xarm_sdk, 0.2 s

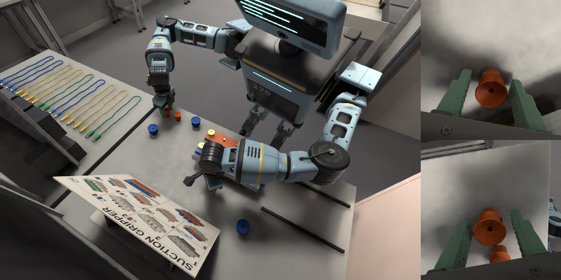R 435 -357 28, 0 -1 -100, -96 -28 0, 48. L 576 46 27, 0 0 -100, -49 -87 0, 48. Base. Camera 807 221 729, -45 -36 -82, -66 75 3
right.set_servo_cartesian([435.3, -356.9, 27.8, 179.7, -0.5, -73.5])
right.set_gripper_position(373)
left.set_servo_cartesian([576.1, 46.3, 26.7, 179.9, 0.1, -29.4])
left.set_gripper_position(370)
base.move(0.0, 0.0, 0.0)

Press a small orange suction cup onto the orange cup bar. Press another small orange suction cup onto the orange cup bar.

right.set_servo_cartesian([435.3, -356.9, 26.8, 179.8, -0.5, -73.5])
left.set_servo_cartesian([575.8, 45.8, 25.9, 179.9, 0.1, -29.4])
